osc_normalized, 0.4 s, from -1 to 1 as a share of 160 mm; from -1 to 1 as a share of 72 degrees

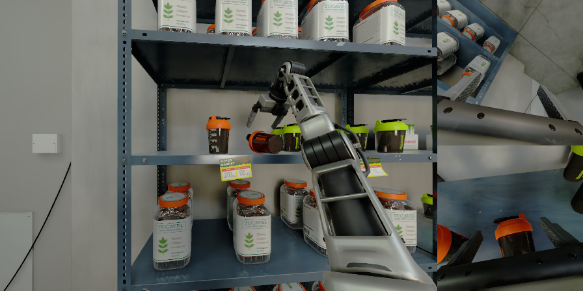R 352 -642 1406, 63 -37 -68, -52 -85 -2, 110. L 359 39 1354, 31 -29 -91, 40 90 -15, 110. Camera 98 -69 1320, 65 -76 0, -76 -65 0

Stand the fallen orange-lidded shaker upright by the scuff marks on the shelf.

[-0.003, 0.001, -0.037, 0.005, 0.032, 0.007, -1.00, 0.000, 0.000, 0.000, 0.000, 0.000, 0.000, -1.00]
